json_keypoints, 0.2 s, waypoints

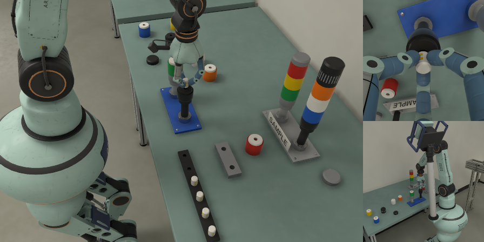R 333 38 172, 0 0 -100, 70 71 0, 11, tips 0 -13 145, 11 6 145, -12 7 146. Base. Camera 134 -693 804, 17 66 -73, 97 -24 1
{"arm": {"points": [333.0, 38.1, 292.4, 322.4, 27.4, 172.3, 344.1, 49.4, 172.4], "thumb": [0.0, -13.2, 145.2], "index": [11.4, 6.2, 145.0], "middle": [-12.3, 6.9, 145.6]}, "base": [0.0, 0.0, 0.000]}

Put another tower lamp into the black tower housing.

{"arm": {"points": [332.9, 38.1, 285.4, 322.8, 27.8, 165.3, 343.7, 49.0, 165.4], "thumb": [0.0, 7.1, 132.9], "index": [-12.7, -6.8, 127.8], "middle": [14.0, -9.8, 125.5]}, "base": [0.0, 0.1, 0.000]}
